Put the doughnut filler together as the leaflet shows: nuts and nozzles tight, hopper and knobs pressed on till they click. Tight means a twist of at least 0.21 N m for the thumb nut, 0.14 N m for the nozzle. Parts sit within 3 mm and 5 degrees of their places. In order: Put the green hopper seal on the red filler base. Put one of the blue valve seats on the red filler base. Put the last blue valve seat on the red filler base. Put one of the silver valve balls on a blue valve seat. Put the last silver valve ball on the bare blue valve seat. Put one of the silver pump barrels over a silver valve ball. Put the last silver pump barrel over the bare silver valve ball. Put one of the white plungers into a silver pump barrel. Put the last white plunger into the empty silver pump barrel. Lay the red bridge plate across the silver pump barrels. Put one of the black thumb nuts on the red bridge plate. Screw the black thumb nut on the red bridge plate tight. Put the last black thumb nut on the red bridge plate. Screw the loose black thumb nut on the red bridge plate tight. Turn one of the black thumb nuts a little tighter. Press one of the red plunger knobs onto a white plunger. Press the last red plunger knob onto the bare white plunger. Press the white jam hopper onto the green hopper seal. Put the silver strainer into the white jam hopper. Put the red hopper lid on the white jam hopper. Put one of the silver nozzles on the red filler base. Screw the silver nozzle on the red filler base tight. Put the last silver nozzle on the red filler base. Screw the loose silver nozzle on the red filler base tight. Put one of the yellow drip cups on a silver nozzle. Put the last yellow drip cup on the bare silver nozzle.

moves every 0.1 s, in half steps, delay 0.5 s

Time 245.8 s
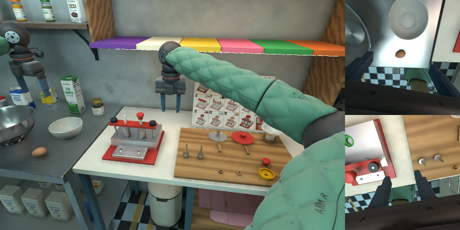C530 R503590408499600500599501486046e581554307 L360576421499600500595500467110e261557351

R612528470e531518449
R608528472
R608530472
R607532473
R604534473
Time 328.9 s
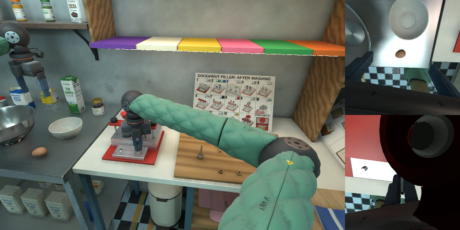C530 R463629398500600500600500501009e565576323 L360576421499600500595500467110e261556351

R502496499500546500500
hold
hold
R502496499502500499515
R502496499502500499508
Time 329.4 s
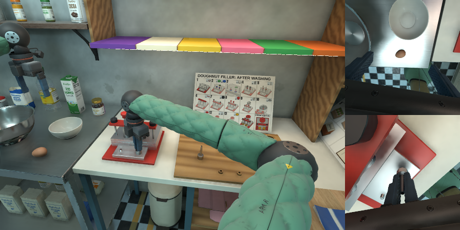C530 R464629398500600500558500419009e565579323 L360576421499600500595500467110e261556351

hold
hold
R501496497500500500500
hold
hold
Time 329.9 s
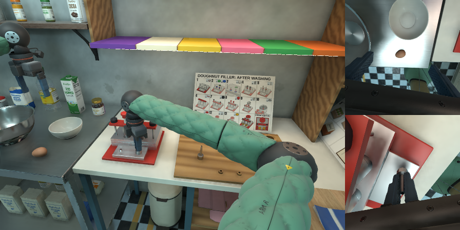C530 R464629398500600500553500415010e565579323 L360576421499600500595500467110e261556351

hold
hold
R502498496500472500500
R502498496500428500500e493494507
R501498497500394500500
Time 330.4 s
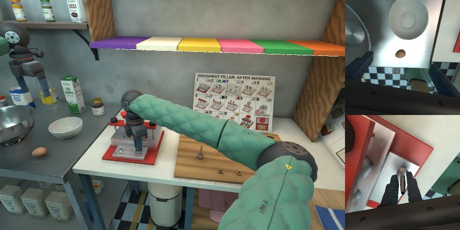C530 R464628399500600500553500415017e565579323 L360576421499600500595500467110e261556351

R501496497500384500500
R501498497500382500500e494492506
R501496497500382500500
R501496497500382500500
R501498497500382500483e493496507
R502498496500412500500
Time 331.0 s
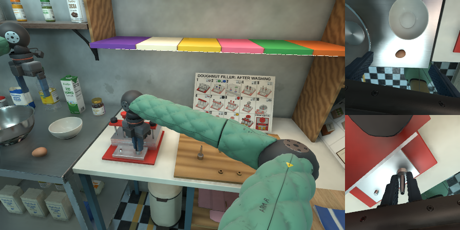C530 R464629398500600500593500463017e565577323 L360576421499600500595500467110e261556351

R502496496500458500500
hold
R502496499
R502496499500530500500
R502496499500574500500
